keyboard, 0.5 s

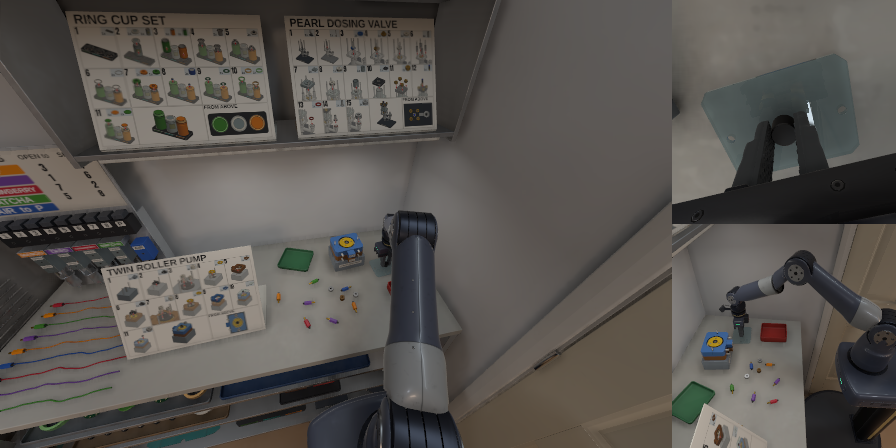R 219 749 667, 0 100 -1, 95 0 30, 21. Base. Camera 774, 0 62 78, 100 0 0

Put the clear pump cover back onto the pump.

> a9 r113 w2 x10
